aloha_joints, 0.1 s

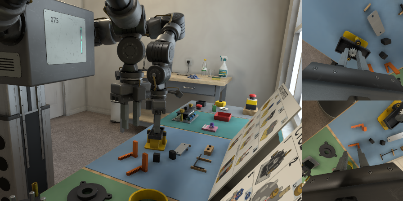R joints 108 14 -113 121 -65 6 -137, 422 -109 149, 0 0 -100, 46 89 0, 30. L joints 98 10 -118 110 -62 -1 29, 447 92 68, 0 0 -100, 36 -93 0, 26. Torso joints 739. Base. Camera 654 -676 361, -28 93 -23, 95 30 4
[1.717, 0.177, -2.063, 1.916, -1.084, -0.018, 0.501, 0.24, 1.891, 0.246, -1.978, 2.119, -1.134, 0.101, -2.398, 0.27, 0.739, 0.000, 0.000, 0.000]

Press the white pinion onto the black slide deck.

[1.713, 0.178, -2.065, 1.916, -1.083, -0.023, 0.499, 0.00, 1.891, 0.246, -1.978, 2.119, -1.134, 0.101, -2.398, 0.27, 0.739, 0.000, 0.000, 0.000]
